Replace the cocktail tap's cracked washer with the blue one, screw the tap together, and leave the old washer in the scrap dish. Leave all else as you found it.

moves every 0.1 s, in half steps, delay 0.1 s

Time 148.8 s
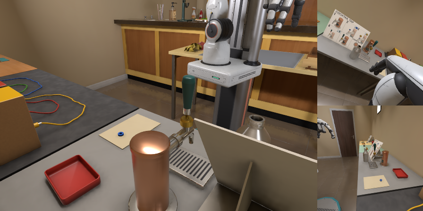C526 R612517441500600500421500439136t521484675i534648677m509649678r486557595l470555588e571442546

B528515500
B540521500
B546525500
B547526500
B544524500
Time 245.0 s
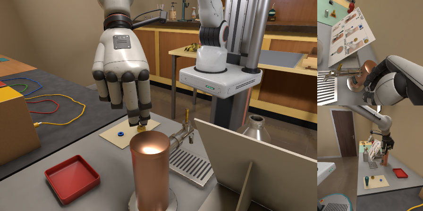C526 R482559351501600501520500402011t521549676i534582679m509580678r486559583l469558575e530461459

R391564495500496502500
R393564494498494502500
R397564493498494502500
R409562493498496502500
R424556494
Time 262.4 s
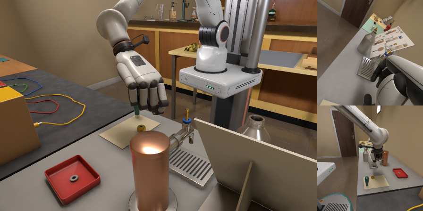C526 R488578391500600498566499425024t524535655i524598657m509562605r486557594l470555585e527457470

R471558549504486501500
R481540533502492500500
R490528520
R496512507
R502502502
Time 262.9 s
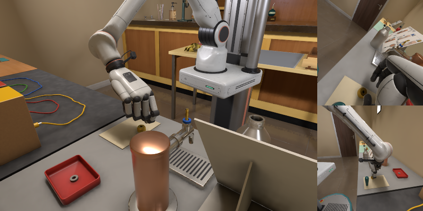C526 R480592403501600499574499433024t524535655i524598657m509562605r486557594l470555585e517463469

hold
hold
R500514502
R502530502
R502538500
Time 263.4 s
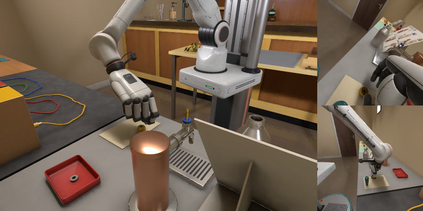C526 R480594403500600500574500433024t524535655i524598657m509562605r486557594l470555585e516464468

R502538500
R500530502
R500516502
R502506502
hold
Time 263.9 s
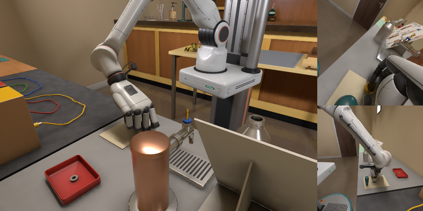C526 R480603403500600500574500433024t524535655i524598657m509562605r486557594l470555585e513468465

hold
hold
Rt500506500i500494500
hold
hold
Rt500502500i501494500
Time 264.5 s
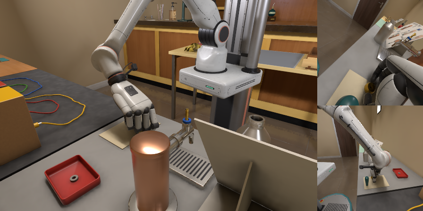C526 R480603403500600500574500433018t524539655i524594657m509562605r486557594l470555585e513468465

Ri501494500
Rt500501500i501494500
Rt500500499i500498498
Rt501504498i501495497m500500497r500501497l500500497
Rt501509496i502491495m500500495r500500496l501500496
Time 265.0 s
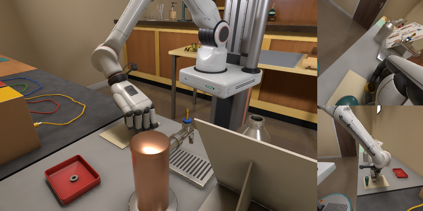C526 R480603403500600500574500433014t524540655i525589657m509561605r486557594l470555585e513468465

Rt501510497i502490496r500500496
R500488502t501512497i501489496m500500495r500500496l501501496
R500472502m500500496r500500496
R502460502m500500496r500500496l501501497
R504460503m500500496r500501496l500501497
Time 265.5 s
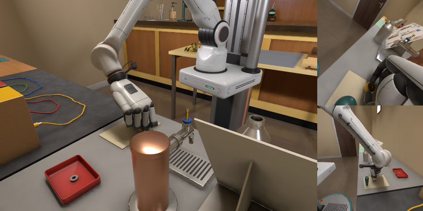C526 R480601403500600500574500433012t524542654i525588657m509562598r486557588l470556579e514467466

R502470500m500500496r500501496l500501497
R500486500t501511496m500500496r499501496l500501497
Rm500501496r499501496l500501497
hold
hold
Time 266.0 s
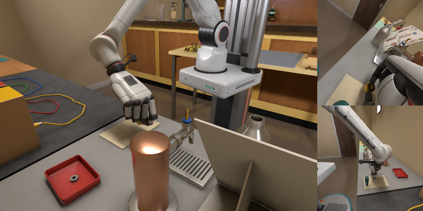C526 R480595403500600500574500433012t524542654i525588657m509562592r486558582l470558574e516464468

R508484493500496500500m500502498r500502499l500501499
R516468483500490500500
R525450467500484500500
R535440452500478500500r499502499
R544430436500472500500
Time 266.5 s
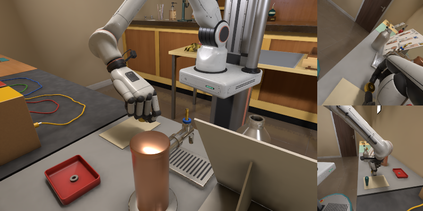C526 R483589399500600500578500438013t524542654i525588657m509564589r486560580l469559572e519463467

R550430429500466500500
R552430427500464498500
R552430427500462498500
R555430426500462498500
R554434428500464498500
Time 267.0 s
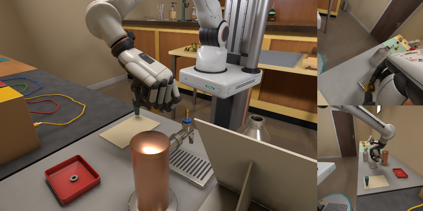C526 R497569379499600499594500466013t524542654i525588657m509564589r485561580l469559572e526464458

R555432426500464498500
R552434427500466500500
R547444434500472500500
R540458447500480498500
R528476463500488498500
